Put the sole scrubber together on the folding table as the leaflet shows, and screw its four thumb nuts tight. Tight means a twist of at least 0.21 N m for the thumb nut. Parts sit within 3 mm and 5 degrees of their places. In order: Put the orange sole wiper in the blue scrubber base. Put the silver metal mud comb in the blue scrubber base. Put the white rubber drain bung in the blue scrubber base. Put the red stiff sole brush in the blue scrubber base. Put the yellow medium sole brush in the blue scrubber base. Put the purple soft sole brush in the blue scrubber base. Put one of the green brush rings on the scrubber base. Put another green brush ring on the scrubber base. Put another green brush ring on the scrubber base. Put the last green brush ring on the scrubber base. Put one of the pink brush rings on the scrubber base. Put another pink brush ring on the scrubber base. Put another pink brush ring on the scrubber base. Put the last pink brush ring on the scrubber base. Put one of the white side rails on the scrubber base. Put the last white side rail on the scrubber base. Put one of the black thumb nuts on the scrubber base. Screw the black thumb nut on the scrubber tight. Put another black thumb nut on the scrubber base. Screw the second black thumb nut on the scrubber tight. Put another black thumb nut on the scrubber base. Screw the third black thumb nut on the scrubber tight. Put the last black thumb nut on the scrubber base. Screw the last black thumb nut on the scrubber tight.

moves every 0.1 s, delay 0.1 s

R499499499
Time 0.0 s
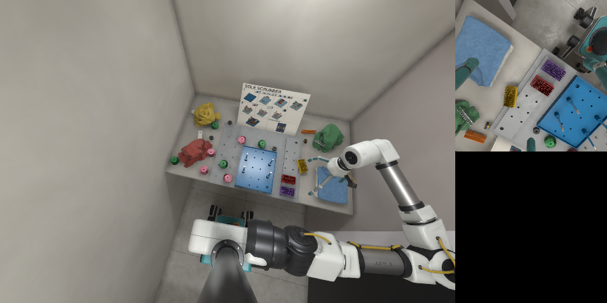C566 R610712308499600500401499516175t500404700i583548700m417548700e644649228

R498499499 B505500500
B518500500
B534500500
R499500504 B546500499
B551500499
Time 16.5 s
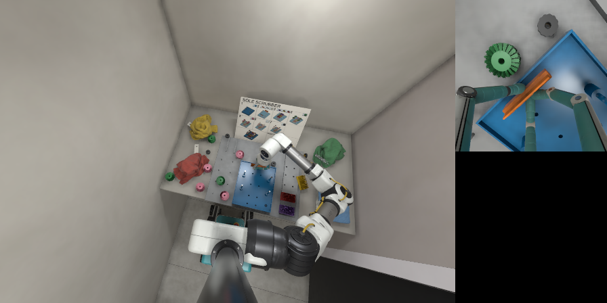C566 R550770343499600502503502400008t500484697i499505698m491504696e617701283

R499500499
R499501499
R499502499
R499502499
R498502499
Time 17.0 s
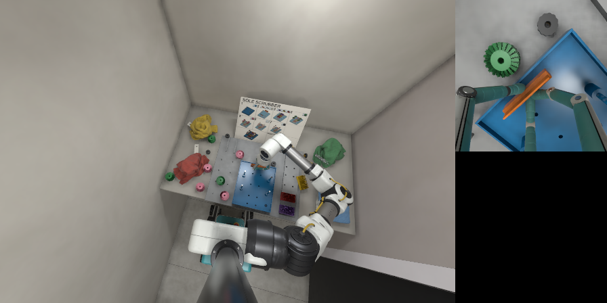C566 R550771342499600502503502400008t500484697i499505698m491504696e617701283

R498502499
hold
hold
R499500499
hold
hold
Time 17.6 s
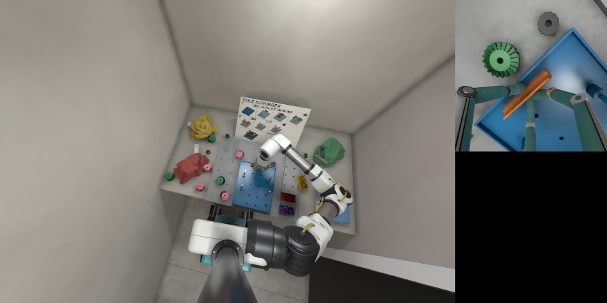C566 R550772342499600502503502400008t500484697i499505698m491504696e617701283

hold
R499500499
R499501499
R499502499
hold
R499502499
hold
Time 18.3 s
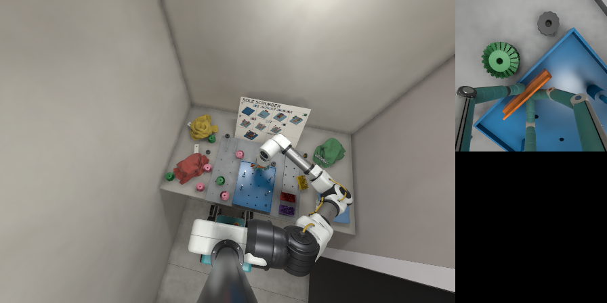C566 R550773343499600502503502400008t500484697i499505698m492504696e617701283

hold
Rt500509498i490491495m509495497
R499501499t500500501i500500501m500500501
Rt500499500i501500500m499500500
Rt500499500i501501500m499501500
Rt500498499i502500499m499501499
R499500500t500497500i503501500m498501500
Rt500489501i514505500m492505501
Rt500486502i523507501m491506502
Rt500484503i518505501m492506502
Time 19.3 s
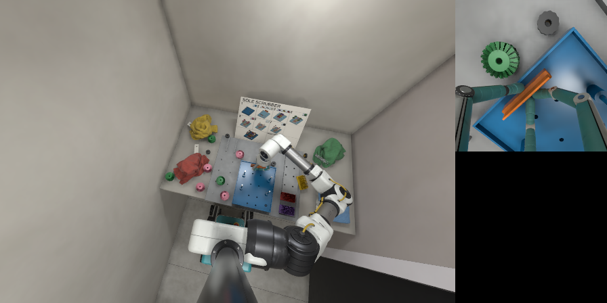C566 R550773343499600502503502400015t500481697i504508698m487506697e617702283

R499500501t500482504
R499499502500501500500t500481504m498502501
R499498503500503500500t500480504
R498497505500506500500t500479503
R497495506500510499500t500478503
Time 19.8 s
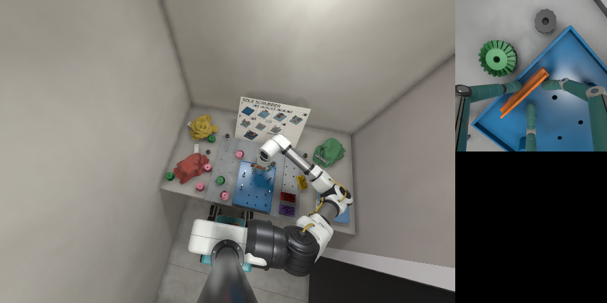C566 R550772342499600501502501400036t500476698i522513699m479512699e617702284

R497493507499512499500t500477503
R498492507499513499500t500477503
R498493507499513500500t500478503
R497493501499511500500t500509499
R497493500500509500500t500517498
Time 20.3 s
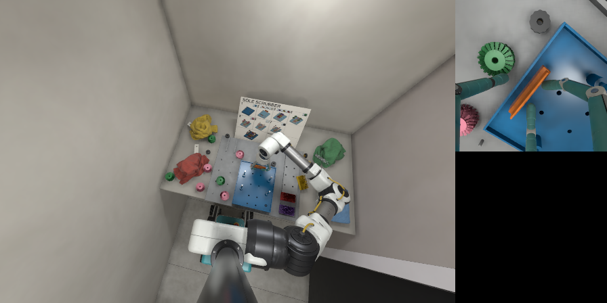C566 R549770343500600500486500401052t500452701i522513699m479512699e615702285

R498495500500507499500t500517498
R498496500t500510499
Rt500506500
R499498499500501500500t500504500
hold
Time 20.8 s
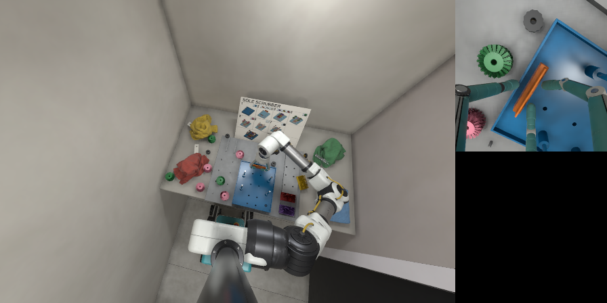C566 R549769343500600499478499402038t500473699i522513699m479512699e615702286

hold
Rt500502500i498499500m502499500
Rt500508500i494496500m507496500
Rt500512500i490494500m510494500
Rt500511500i490494500m509495500
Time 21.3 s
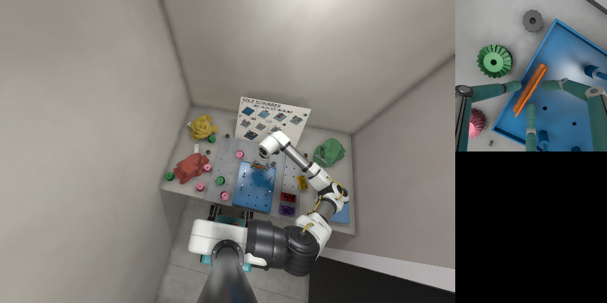C566 R549769343500600499478499403028t500480699i518511699m483510699e615702286

Rt500503499i496497499m505497499
Rt500506498i492495497m509494497
Rt500509497i488493495m513492495
Rt500509497
Rt500508497i491493496m510492495
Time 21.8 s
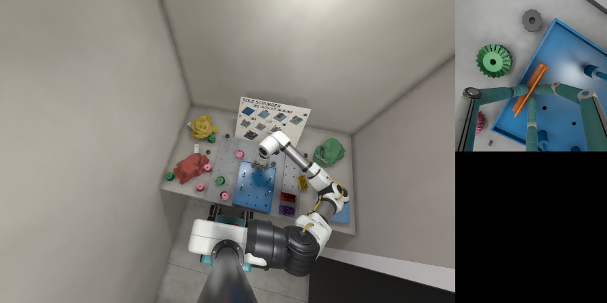C566 R549769343500600499478499402004t500490698i504503696m494507698e615702286

Rt500507498i495496498m509492496
Rt500508498i494496498m509491496
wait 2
R499500500t500506499i497497499m507492497
R499502500t500504499i499498500m504493498
R499503500t500502499i501499500m502494498
R499505499t500501500i502500501m501495499
R499506499t500499501i503501501m499496500
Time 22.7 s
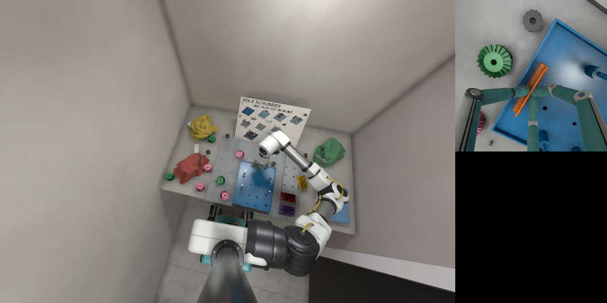C566 R549769344500600500478499403003t500491698i505504697m494508698e615702286

R499507499t500500501i501499500m500495499
Rt500501500i501499500m501495499
R499508499t500501500i502500501m500495499
Ri501499501m501495499
R499509499t500503499i498498500m504493498
Rt500505499i496496499m506492497
Rm507491497
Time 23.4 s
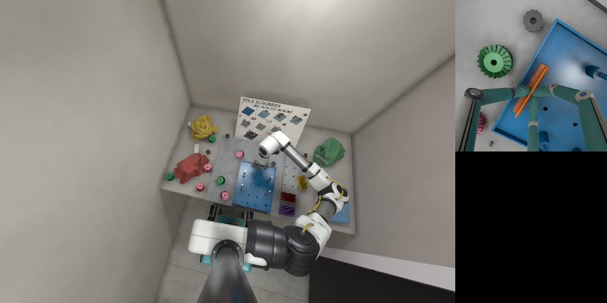C566 R549769344500600500478500403004t500492697i505504696m494508698e615703287

Rt500507498i493495498m509490496
Rt500507498i493494498
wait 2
R499506498t500505499i496496499m507491496
R498503498t500496501i505501502m497496499
R498501499t500486502i515507503m487502501
R498499499t500482502i519509503m483505501
R499498499t500481503i521511504m483506502
Rt500493501i519510504
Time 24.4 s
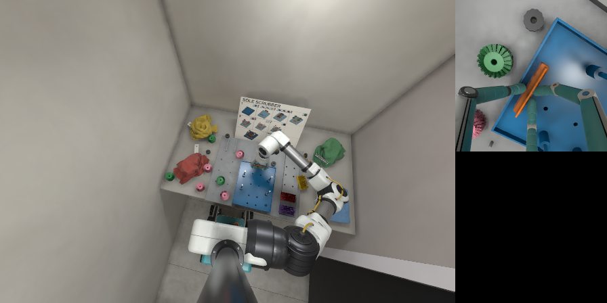C566 R549769344500600500478500403021t500480699i510507696m484510699e615703286

Rt500499500i512506503m497501500
Ri500499500m501500500
Ri496497500
Ri495498499
R499495499i497499500
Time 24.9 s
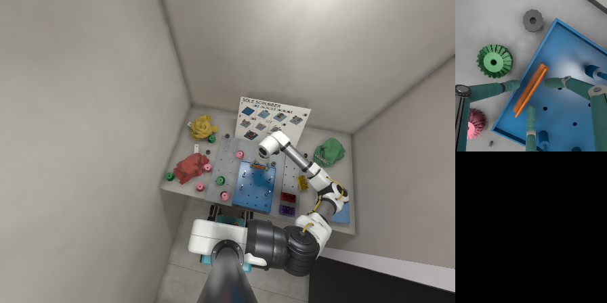C566 R549769343500600499478499403042t500473699i525514700m477513700e615702286

R498487499
R499475500
R500464500
R509460500500501500500
R524463502500503499500
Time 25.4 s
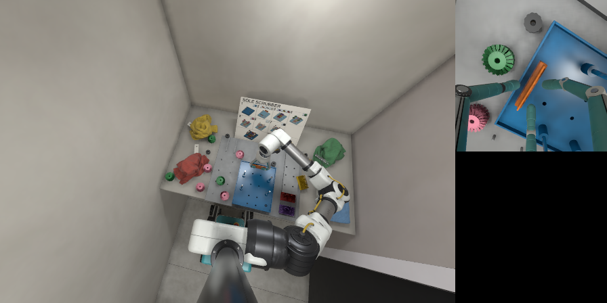C566 R549761343500600500478500403040t500473699i523513700m477513700e616699287

R539473504500505499500
R550484506501507499500
R556493507501508499500
R559498507501508499500
R559499507501508499500
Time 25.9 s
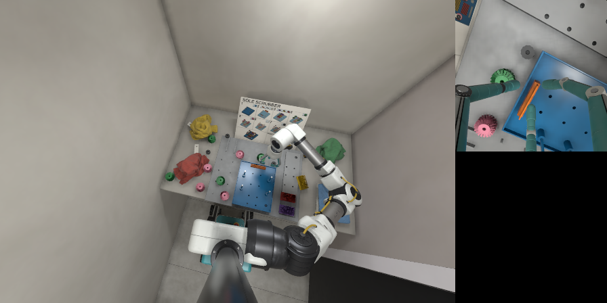C566 R564753345501600500471501404040t500473699i523513700m477513700e623693282

R559499507501508499500
R559499507501508499500
R559499507501508499500
R559499507501508499500
R560499507501508499500
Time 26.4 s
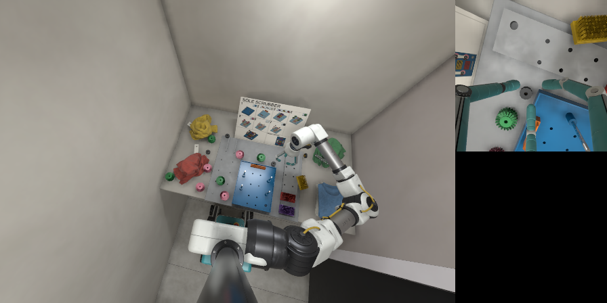C566 R588753348501600501461502408040t500473699i523513700m477513700e631687272

R560498507501508499500
R559498506501507499500
R558498506501507499500
R557498506502508498500
R557498506502508498500
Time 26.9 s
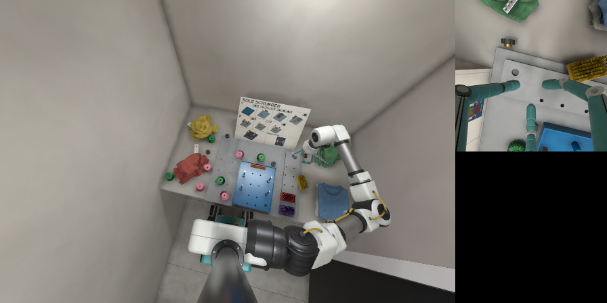C566 R614753351502600502450503413040t500473699i523513700m477513700e636681264

R557497506502508498500
R558497506501508499500
R557498507501508499500
R555499507501508499500
R550500506501507498500
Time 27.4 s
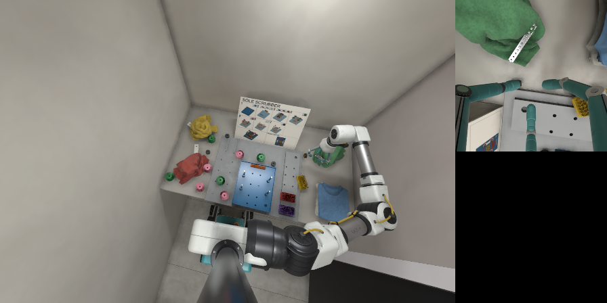C566 R638753354504600503441504420040t500473699i523513700m477513700e637679263

R541504505501506498500
R530509503
R519514502501503499500
R509515500
R503512499
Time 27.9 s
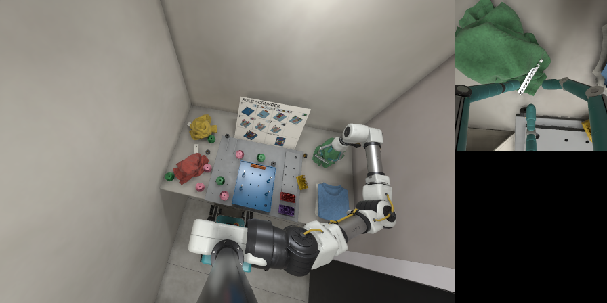C566 R652756356505600503435506424040t500473699i523513700m477513700e636679265

hold
R499502499
hold
hold
hold
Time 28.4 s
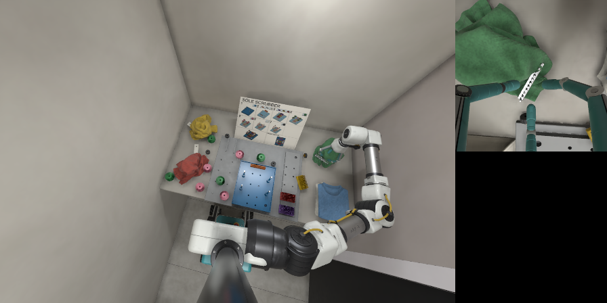C566 R653759356505600504435506424040t500473699i523513700m477513700e636680265

R497501501t500502500i498499500m503498500
R495504502501499500500t500503500i495497499m505497499
R492509503t500508498i490494497m510494497
R490512504502499499500t500501500i498499500m501499500
R488515504503500499500i503501501m497501501
R488516504503500499500m495503502
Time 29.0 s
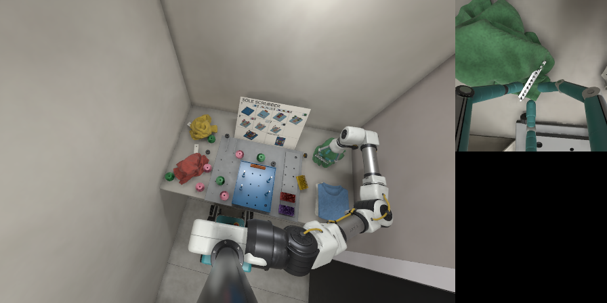C566 R651762357505600505436507424025t500479698i515509698m485509698e635681265

R490518504
R493519504502499499500
R496520503
R498518501
R499515501
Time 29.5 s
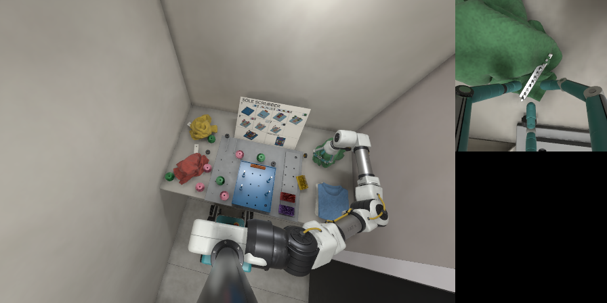C566 R648771360507599508436510424034t500476699i520511700m480512700e634685266

R500512501
R500510501
R500507500
R500504499
hold
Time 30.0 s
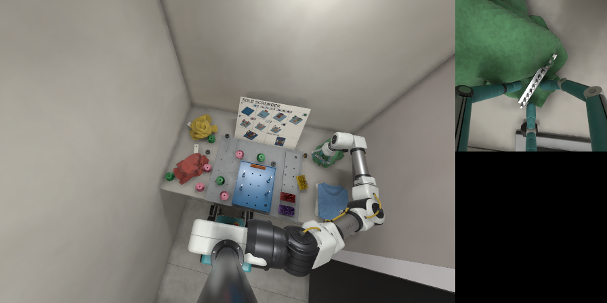C566 R649776360507599508436510424034t500476699i520511700m480512700e633687267

hold
hold
hold
Rt500502501i496498500m504498500
hold
Rt500503501i496498500m504498500
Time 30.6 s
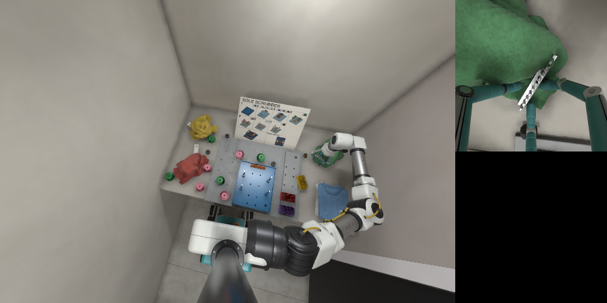C566 R649776360507599508436510424029t500478700i518510700m483510700e633687267

Rt500504500i496498500m504498500
Rt500505500m503498500
Rt500505500
Rt500505500
Rt500506499
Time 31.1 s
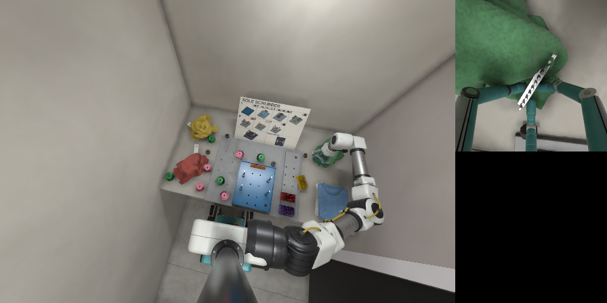C566 R649776360507599508436510424020t500483701i514508700m486508700e633687267

Rt500507499i498499500m501499500
Rt500508497i498498499m502498499
Rt500508498i497496499m502496499
Rt500508497i496495498m502494498
Ri496493498m502492498
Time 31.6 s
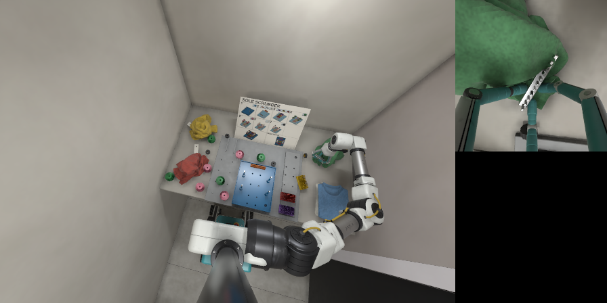C566 R649776360507599508436510424018t500486700i514509700m486509700e633687267

Ri496492498
R498497499t500511497i497491498m503491498
R497494497i497490498m503491498
R496489495
R496484494m504491499
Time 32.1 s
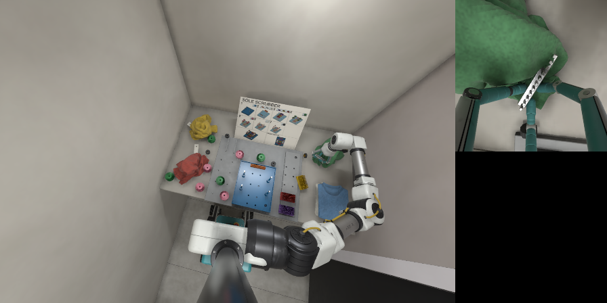C566 R648775360507599508436511424017t500485700i513507700m486507699e633687266

R495480493t500513496
R494478494
R494476495
R494474495
R494474496
